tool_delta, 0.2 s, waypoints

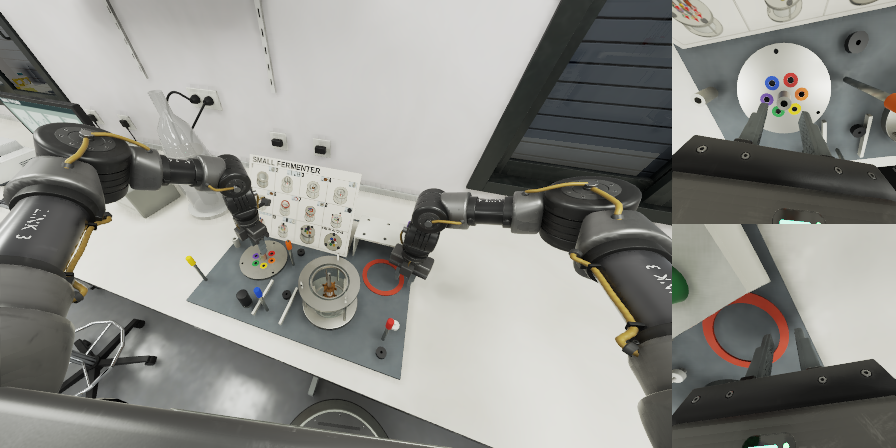R 214 628 370, 0 100 0, 84 0 -54, 30. L -260 593 472, 0 100 0, 76 0 -65, 44. Base. Camera 684, 0 72 70, 100 0 0

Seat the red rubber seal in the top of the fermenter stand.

R501501523500500500500 L500500500 B500500500
